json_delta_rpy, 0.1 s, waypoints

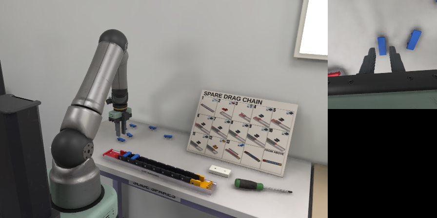R 535 206 44, 0 0 -100, 99 -15 0, 26. Base. Camera -469 -567 603, 83 45 -32, 48 -88 2

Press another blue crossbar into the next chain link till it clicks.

{"arm": {"position": {"x": 0.5, "y": -1.8, "z": -22.0}, "rotation": {"roll": -0.3, "pitch": 0.1, "yaw": -0.2}}, "base": {"forward": 0.0, "left": -0.5, "turn_left": 0.0}}
